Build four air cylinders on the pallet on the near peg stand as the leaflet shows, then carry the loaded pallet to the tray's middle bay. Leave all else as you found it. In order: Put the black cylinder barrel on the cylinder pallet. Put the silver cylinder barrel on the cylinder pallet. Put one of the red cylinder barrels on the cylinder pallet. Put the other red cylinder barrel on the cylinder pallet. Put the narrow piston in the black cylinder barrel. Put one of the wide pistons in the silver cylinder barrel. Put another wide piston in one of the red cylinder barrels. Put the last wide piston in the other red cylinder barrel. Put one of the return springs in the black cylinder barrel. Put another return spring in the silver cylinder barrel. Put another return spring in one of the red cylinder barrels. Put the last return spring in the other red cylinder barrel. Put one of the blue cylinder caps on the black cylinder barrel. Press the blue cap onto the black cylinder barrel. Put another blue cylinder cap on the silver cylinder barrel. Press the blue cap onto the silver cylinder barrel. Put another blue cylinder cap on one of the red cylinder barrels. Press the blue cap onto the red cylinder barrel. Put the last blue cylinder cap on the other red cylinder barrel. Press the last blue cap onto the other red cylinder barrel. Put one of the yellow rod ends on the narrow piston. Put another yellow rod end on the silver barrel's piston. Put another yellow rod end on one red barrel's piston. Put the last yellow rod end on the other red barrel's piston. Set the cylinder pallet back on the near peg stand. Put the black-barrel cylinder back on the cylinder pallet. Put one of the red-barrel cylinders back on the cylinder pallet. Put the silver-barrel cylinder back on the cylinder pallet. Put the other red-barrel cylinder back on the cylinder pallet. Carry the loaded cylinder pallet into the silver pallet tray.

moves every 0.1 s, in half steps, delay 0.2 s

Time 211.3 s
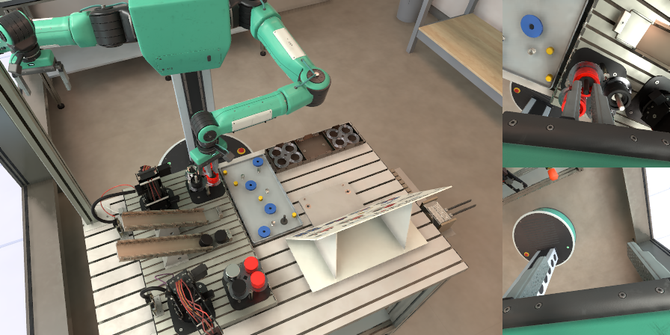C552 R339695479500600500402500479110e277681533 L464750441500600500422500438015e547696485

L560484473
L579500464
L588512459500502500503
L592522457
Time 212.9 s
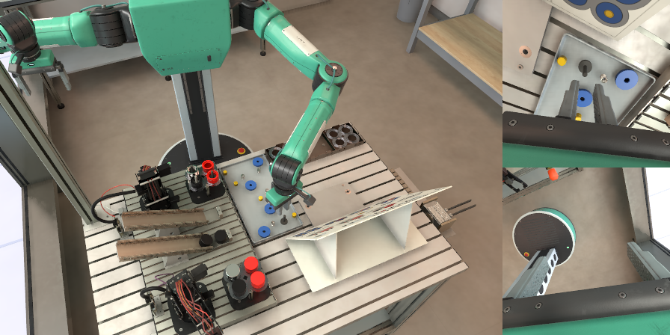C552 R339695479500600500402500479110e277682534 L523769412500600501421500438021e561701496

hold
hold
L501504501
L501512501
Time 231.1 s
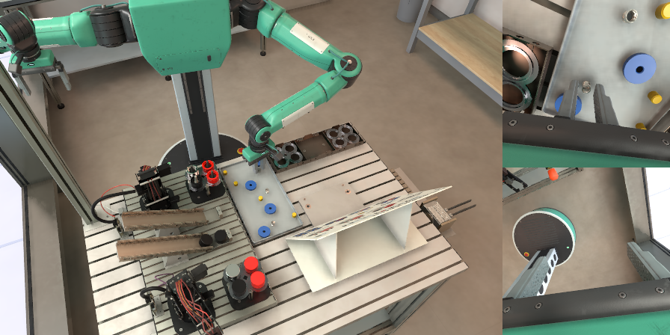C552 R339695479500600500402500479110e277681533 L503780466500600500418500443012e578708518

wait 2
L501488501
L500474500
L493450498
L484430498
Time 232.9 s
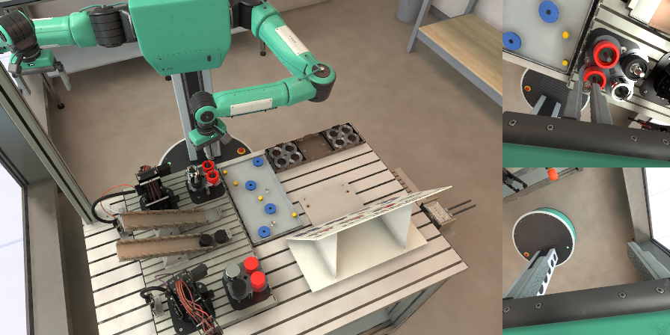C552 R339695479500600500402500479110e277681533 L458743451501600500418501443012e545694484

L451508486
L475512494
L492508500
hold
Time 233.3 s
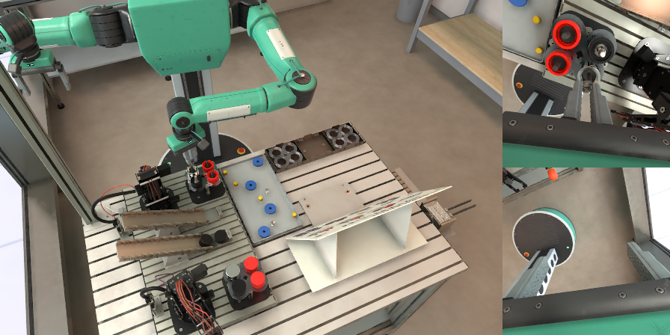C552 R339695479500600500402500479110e277681533 L446745447501600500418501443012e534695479

L501498501
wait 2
L501500504
L501502504
L501506504
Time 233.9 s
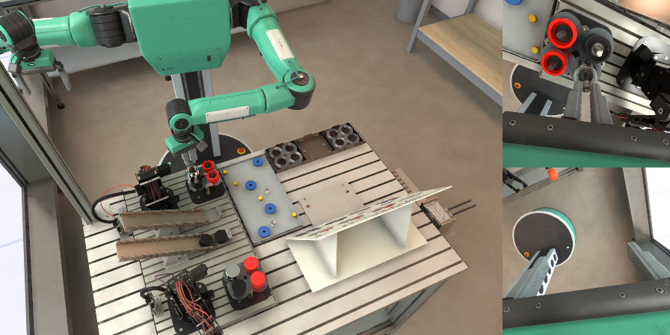C552 R339695479500600500402500479110e277681533 L446745447500600500418500443012e533695479

L503508503
L503510503
L501510501
L501510501
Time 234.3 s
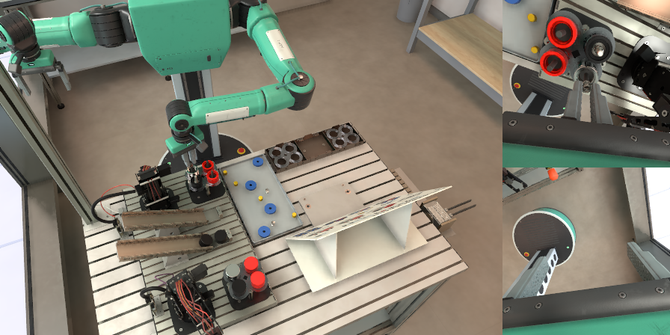C552 R339695479500600500402500479110e277681533 L446747447500600500418500443012e533696479

L500510503
L501510504
L503510503
L501510501
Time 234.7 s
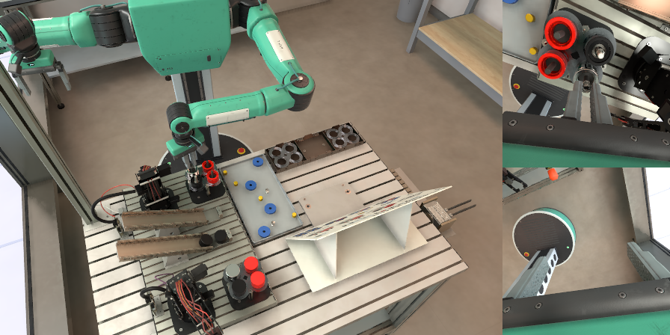C552 R339695479500600500402500479110e277681533 L446749447500600500418500443012e533697479

L501510501
L501510501
L503510503
L503508503
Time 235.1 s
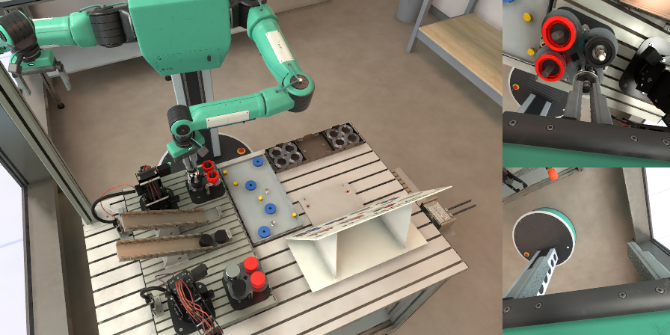C552 R339695479500600500402500479110e277681533 L446752447500600500418500443012e533699479

L501506501
hold
L500500503
hold
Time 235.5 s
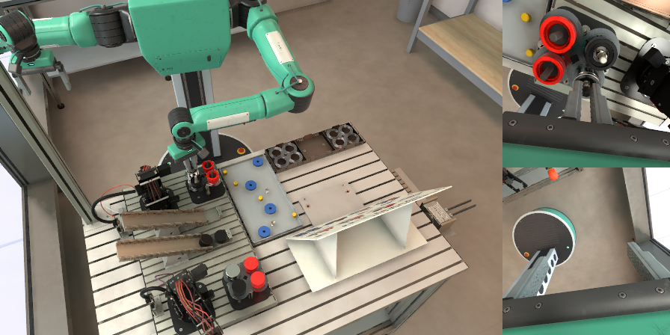C552 R339695479500600500402500479110e277681533 L446754447500600500418500443012e533699480

hold
hold
L503498503500500500507
hold
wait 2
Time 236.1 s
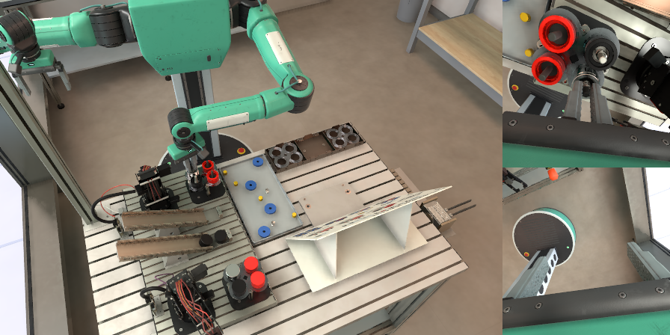C552 R339695479500600500402500479110e277681533 L446754447500600500418500443019e533699480

L501494501
L501482501
L507468502
L521454499
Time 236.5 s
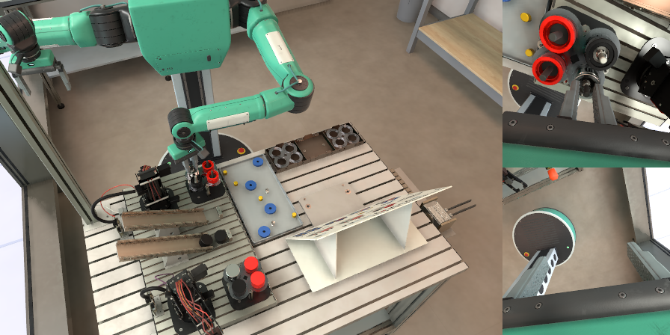C552 R339695479500600500402500479110e277681533 L446753447500600500418500443019e533699479

L542452498
L572468498
L594490494
L603512493
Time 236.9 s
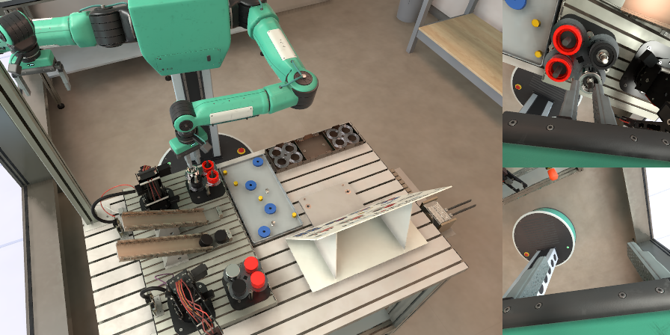C552 R339695479500600500402500479110e277681533 L452745447500600500418500443019e541694482

L606528493
L605538495
L603546493500500500503
L601552493
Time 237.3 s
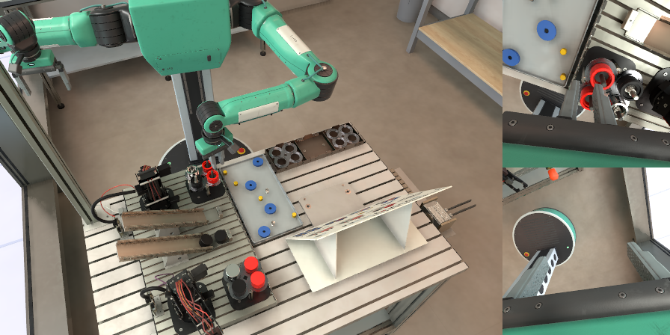C552 R339695479500600500402500479110e277681533 L474748445500600500418500443019e557696492

L596556494
L592562496
L585566494
L571568496
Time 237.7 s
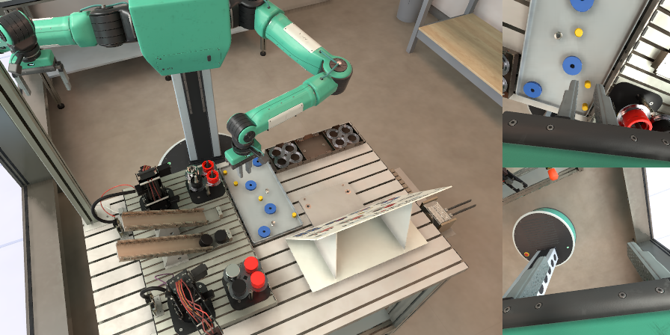C552 R339695479500600500402500479110e277681533 L495760443500600500418500443022e569700503

L552560497
L530544499
L514526500
L504512502
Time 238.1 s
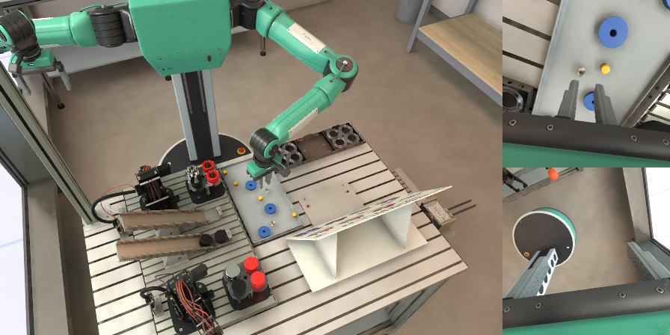C552 R339695479500600500402500479110e277681534 L509774442500600500418500443022e573704509

hold
hold
L503504503499500501503
L503512503
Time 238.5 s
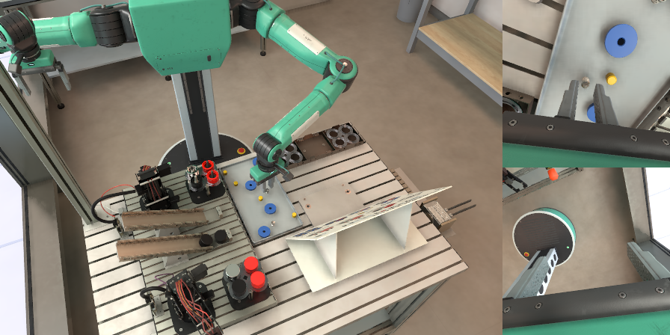C552 R339695479500600500402500479110e277681534 L510777442500600500418500443022e573705509

L503514503
L501512501
L500508503
L500504503
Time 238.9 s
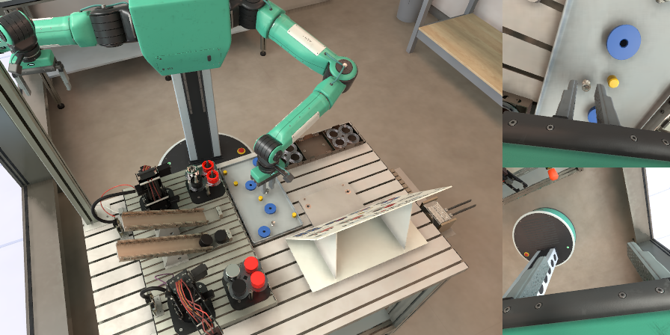C552 R339695479500600500402500479110e277681533 L510780442500600499418499443025e573706510

hold
L503498503500500500484
hold
L501498501
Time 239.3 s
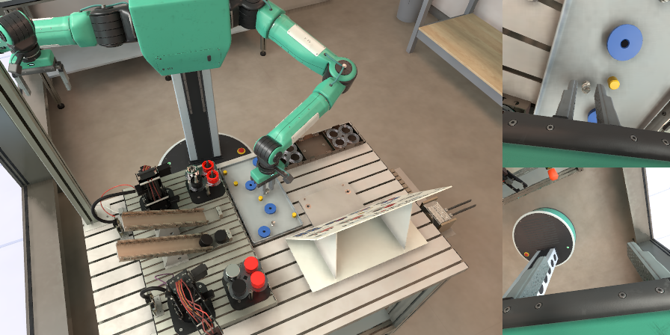C552 R339695479500600500402500479110e277681533 L510780442500600500417499443017e573707510

hold
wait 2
L500488503
L499476501
L493454501
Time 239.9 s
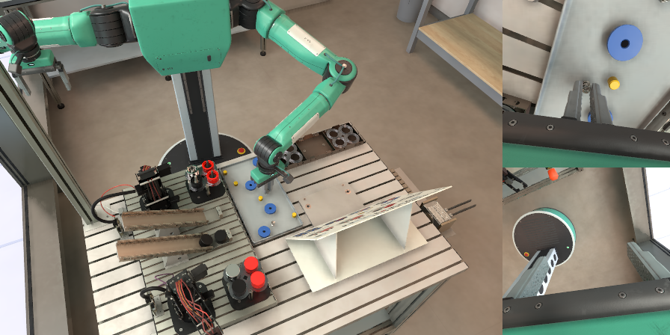C552 R339695479500600500402500479110e277681533 L510780442500600500417500444012e573706510

L482438501
L465424500
L448420503
L435424501
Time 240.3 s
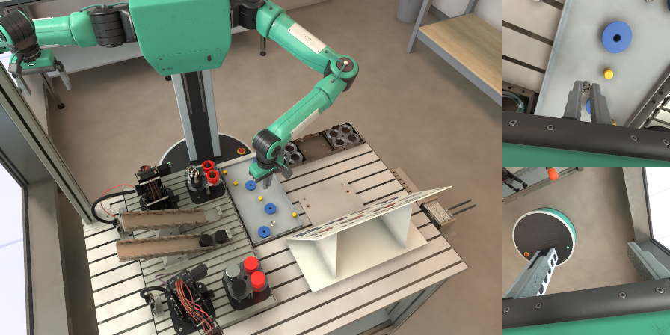C552 R339695479500600500402500479110e277681534 L507769442500600499418499443012e572702507

L425432499
L418440500
L415446500
L411454502
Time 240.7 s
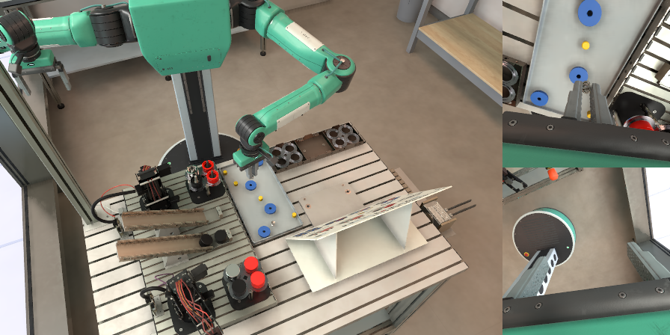C552 R339695479500600500402500479110e277681533 L492754442500600499418500443012e565697498

L409460500
L418474500
L431484499
L453496503
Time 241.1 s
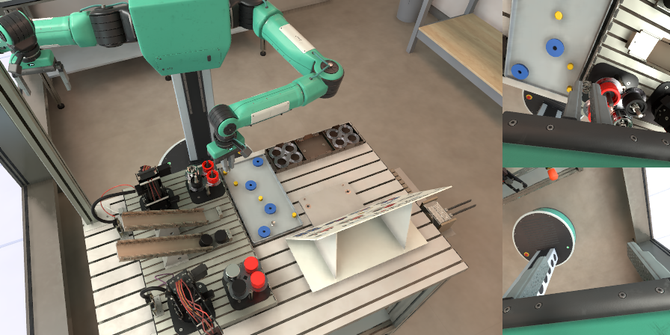C552 R339695479500600500402500479110e277681533 L473745441500600500417500444012e552694488

L474506502
hold
L500502503
hold
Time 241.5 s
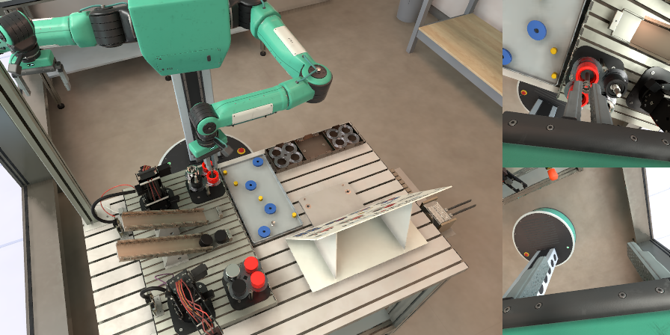C552 R339695479500600500402500479110e277681533 L463745441500600500418500443012e546694485

hold
hold
L500500503
L500502503
L501506504
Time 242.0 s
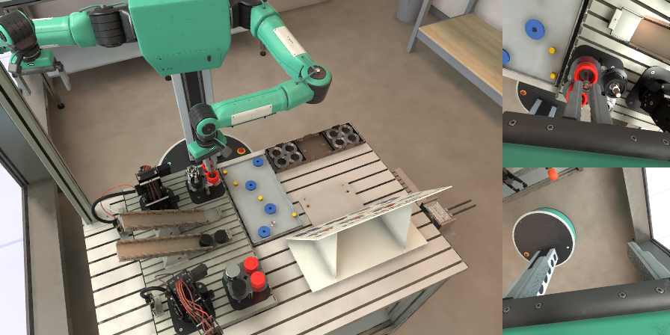C552 R339695479500600500402500479110e277681533 L463745441500600500418500443012e546694485

L501510504
L503510503
L501510501
L501510501
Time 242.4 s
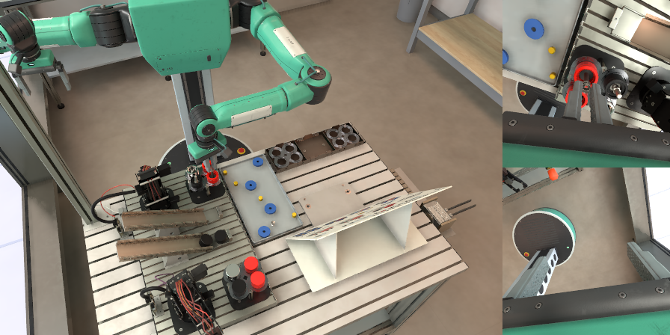C552 R339695479500600500402500479110e277681533 L463747441500600500417500443012e546695485

L500510503
L501510501
L501510501
L503510503
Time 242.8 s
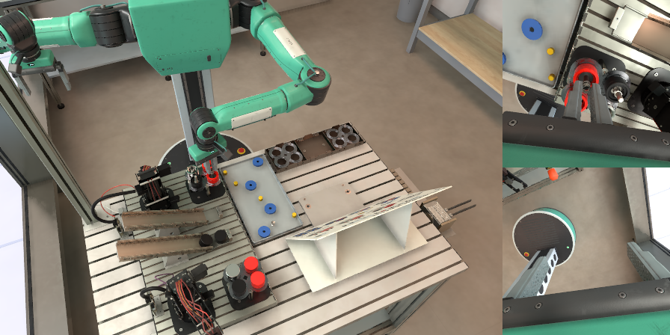C552 R339695479500600500402500479110e277681533 L463749441500600500417500443012e546697485

L503508503
L503508503
L500510503
L500510503
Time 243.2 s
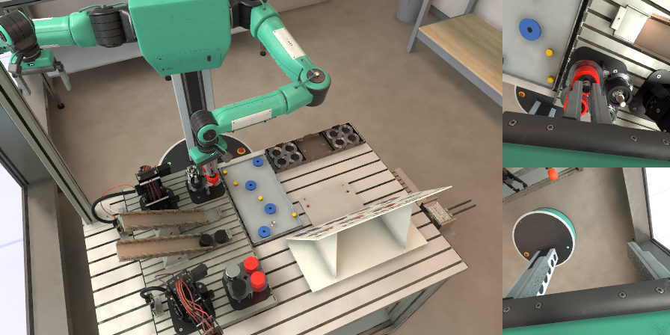C552 R339695479500600500402500479110e277681533 L463752441500600500418500443012e546698485

L501506501
L501504501
hold
hold
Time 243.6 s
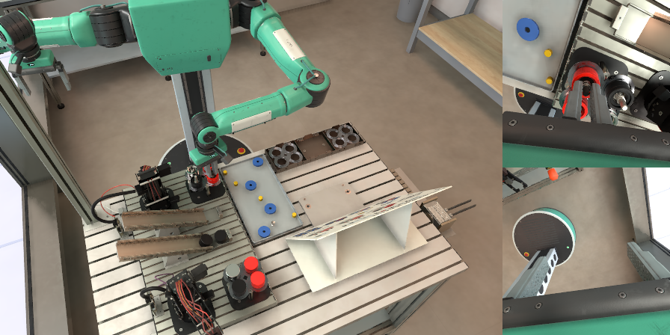C552 R339695479500600500402500479110e277681533 L463754441500600500417500443012e546699485

hold
L503498503500502500507
hold
L501498501500500500500
L501498501
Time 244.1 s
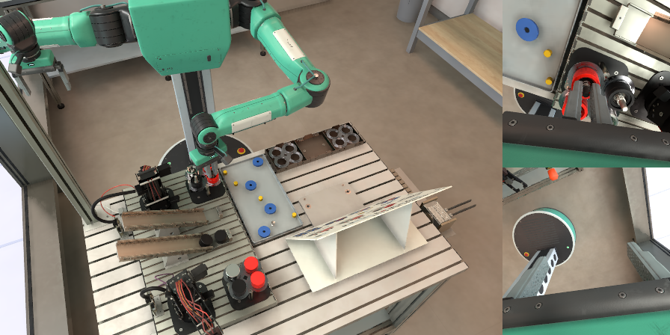C552 R339695479500600500402500479110e277681533 L463754441500600500417500444019e546699485

L501494501
L503484503
L504474502
L513466496500498500500
L527466485500496500500
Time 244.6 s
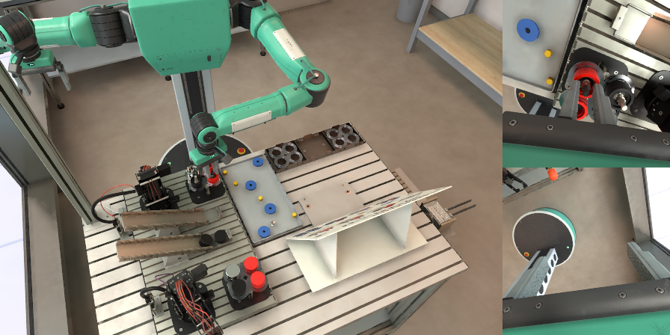C552 R339695479500600500402500479110e277681533 L464752441500600500417500444019e546697485

L550480469500496500500
L569500457500494500500
L582516450500494500500
L586526449500494500500
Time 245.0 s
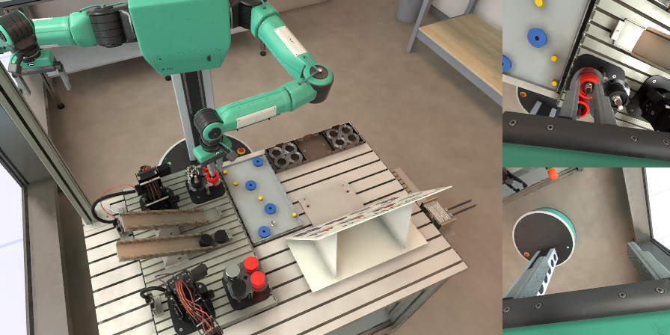C552 R339695479500600500402500479110e277681533 L471747436500600500419500442019e551695487

L585534450500494500500
L582538450500494500503
L581544449499494499500
L579548450497496500500
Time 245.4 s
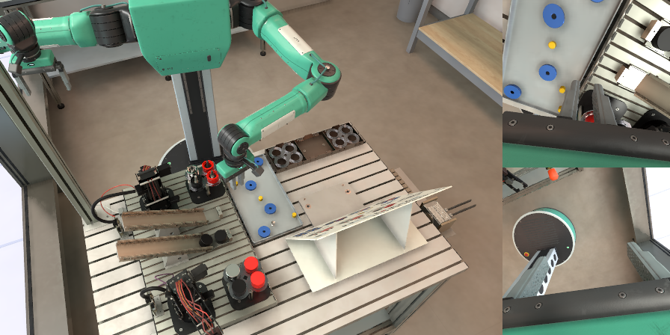C552 R339695479500600500402500479110e277681533 L489754425500600501422500438019e556697491

L578554454497496500500
L572558457500494500500
L558560465500494500500
L542554474
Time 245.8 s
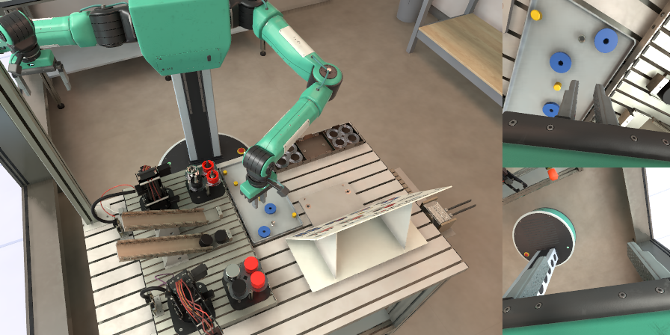C552 R339695479500600500402500479110e277681534 L506765414500600500424500435022e556701492

L523542487497498500500
L510524496
L503512503
hold
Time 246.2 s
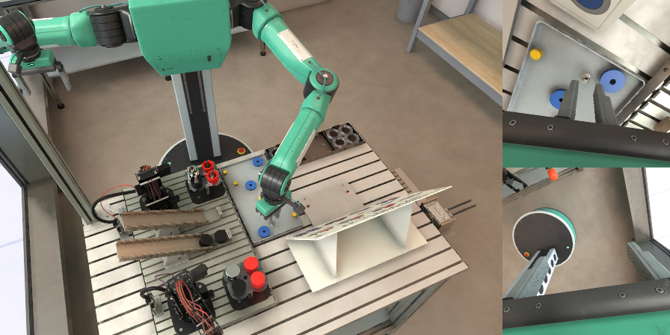C552 R339695479500600500402500479110e277681534 L514776409499600500426500433022e554705492

L501498501
hold
L501500501
L500506503
L500512503
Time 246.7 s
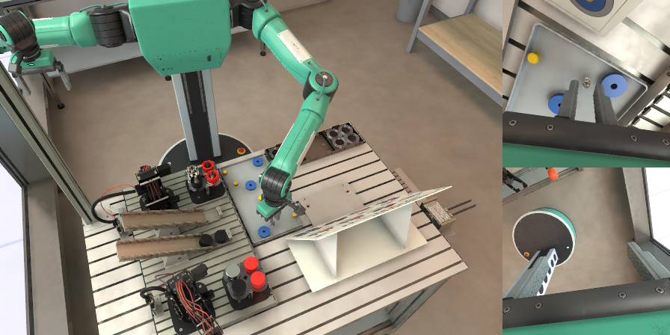C552 R339695479500600500402500479110e277681534 L514777409500600500426500433022e554705492

L500514503
L501510501
L503506503
hold
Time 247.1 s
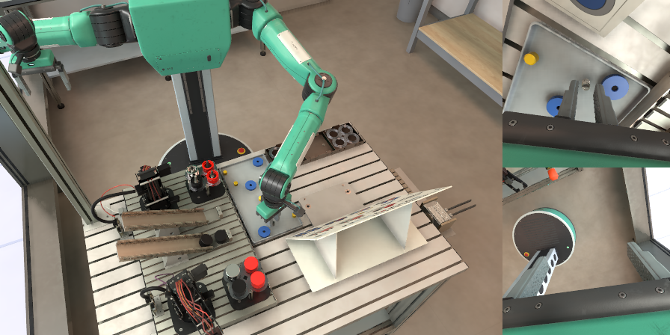C552 R339695479500600500402500479110e277681534 L514779409500600500426500433022e553706492

hold
L501498501500500500488
hold
hold
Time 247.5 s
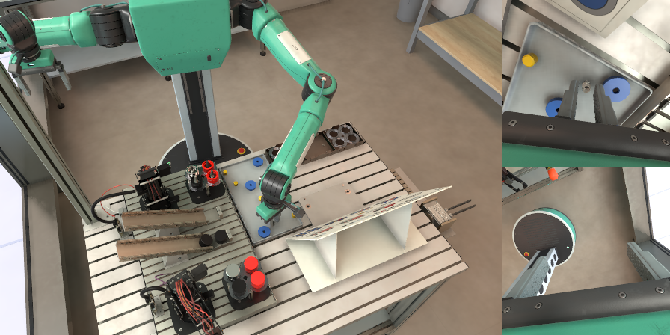C552 R339695479500600500402500479110e277681534 L514780409500600500426500433022e553707492

hold
hold
L500498503500500500497
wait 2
L501486501
L498472504
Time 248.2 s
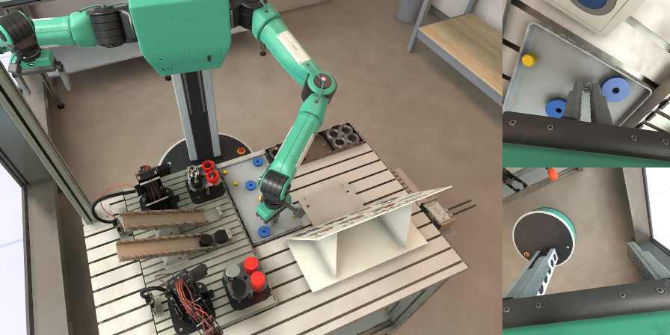C552 R339695479500600500402500479110e277681534 L514780409500600500426500433012e553707492

L488452514
L472436526
L454430541
L439432552
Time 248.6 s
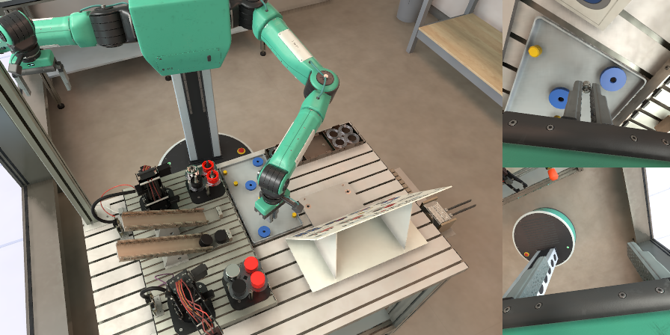C552 R339695479500600500402500479110e277681534 L511771411500600500426500433012e556703493

L430438557
L426446562
L423450564
L423454564
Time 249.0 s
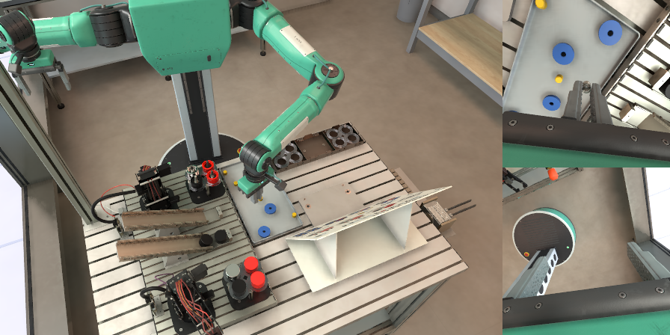C552 R339695479500600500402500479110e277681534 L498759421500600499426500433012e558699493

L420458564
L419462566
L419466568
L420470567
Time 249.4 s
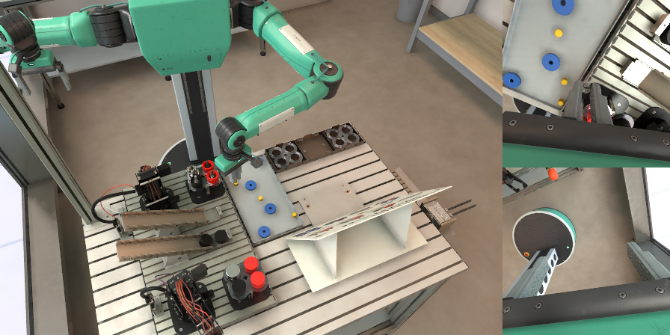C552 R339695479500600500402500479110e277681533 L479749436500600500426500433012e555695490

L426478562500498500500
L436486555
L455496540
L475504523
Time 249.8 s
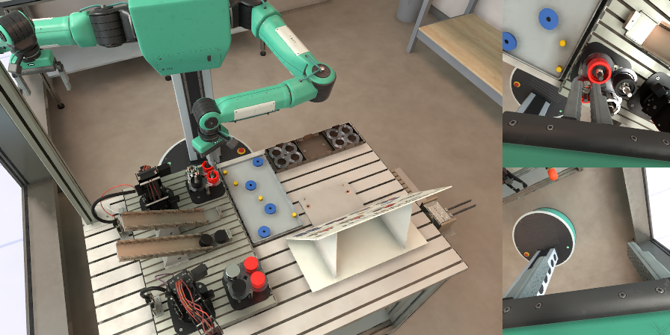C552 R339695479500600500402500479110e277681533 L464744448500600499426500433012e550695487

L490506512
hold
hold
hold
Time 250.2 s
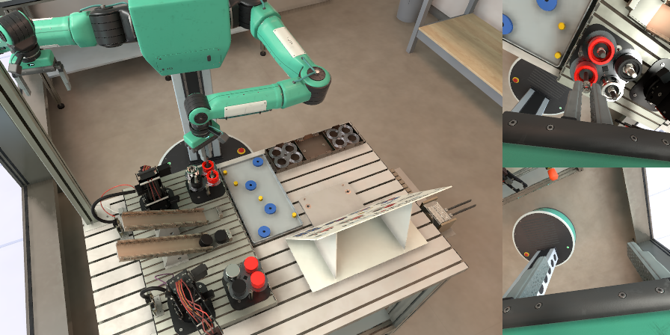C552 R339695479500600500402500479110e277681533 L459745452500600500426500433012e546696485

hold
L504502502
L504506502
L501508501
L500508503
L500510503
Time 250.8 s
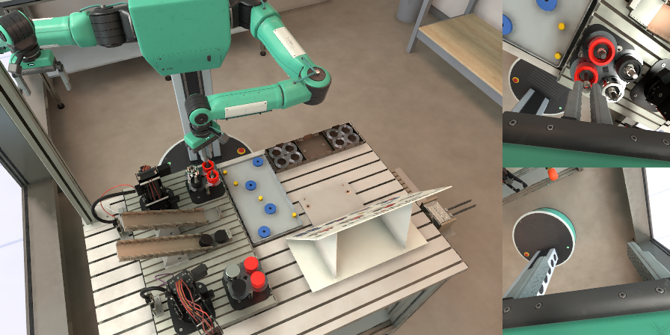C552 R339695479500600500402500479110e277681533 L459746452500600500426500433012e546696485

L503510503
L503510503
L503510503
L501510501
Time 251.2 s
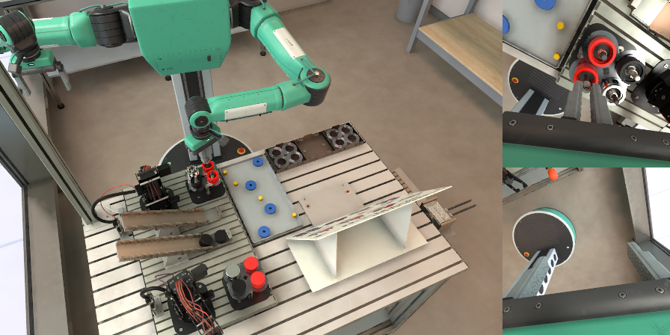C552 R339695479500600500402500479110e277681533 L459748452500600500426500433012e546698485

L501510501
L501510501
L501510501
L501510501
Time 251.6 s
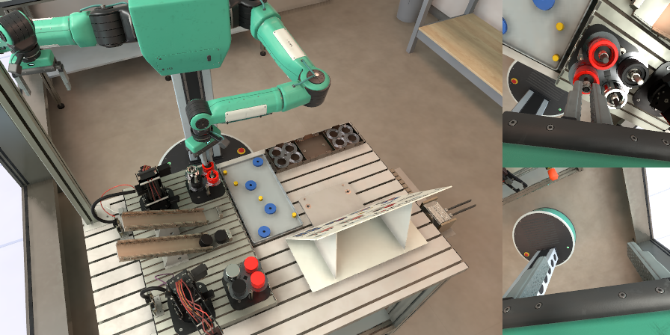C552 R339695479500600500402500479110e277681533 L459751452500600500426500433012e546699485

L501510504
L501508504
L501504501
L501502501
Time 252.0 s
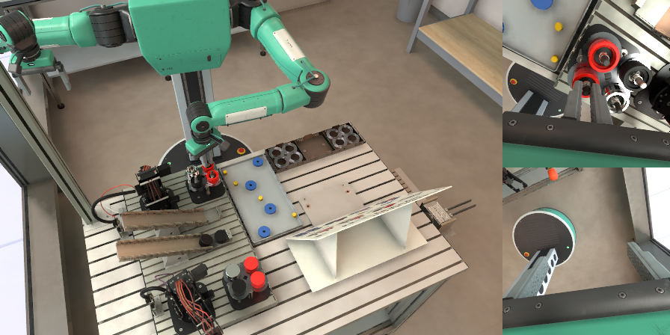C552 R339695479500600500402500479110e277681533 L459754452500600500426500433012e546700486

hold
hold
L501498501500500500506
hold
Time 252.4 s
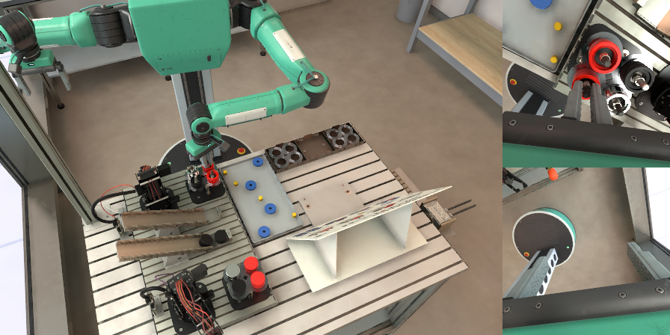C552 R339695479500600500402500479110e277681533 L459754452500600500426500433012e546700486

hold
hold
hold
L503490503
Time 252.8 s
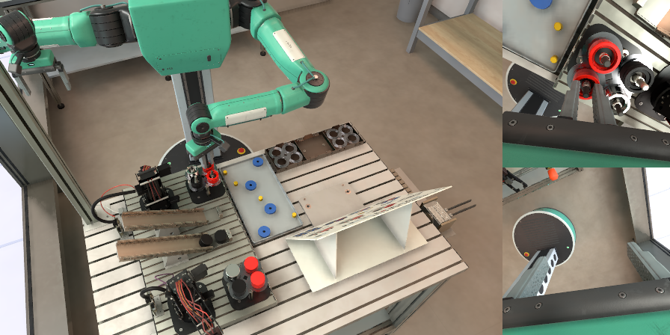C552 R339695479500600500402500479110e277681533 L459754452500600500426500433018e546700486

L503480503
L507470502
L514462500500500500506
L533470500
L552488497500502500512
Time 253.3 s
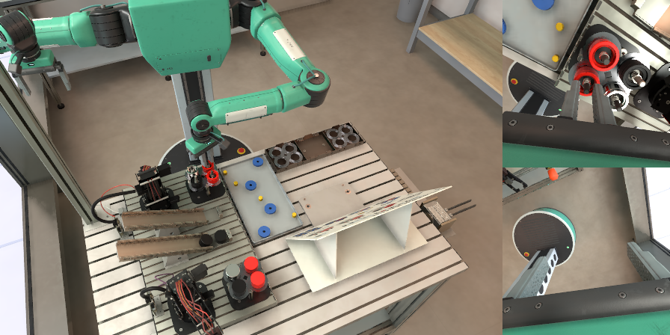C552 R339695479500600500402500479110e277681533 L460750452500600500426500433019e547697486

L572514495
L584534495500500500511
L586548495
L584556495500500500506
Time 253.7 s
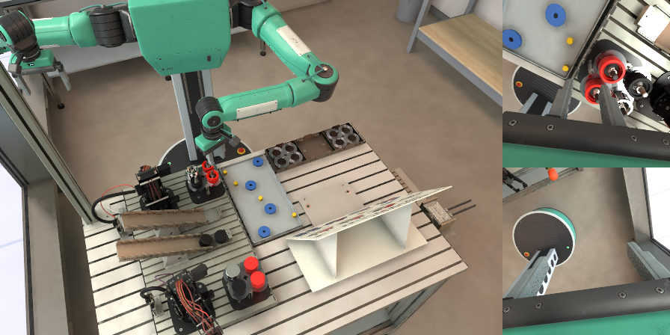C552 R339695479500600500402500479110e277681533 L472749451500600500426500433046e558697493

L575566495
L568572496
L552572497
L535568500
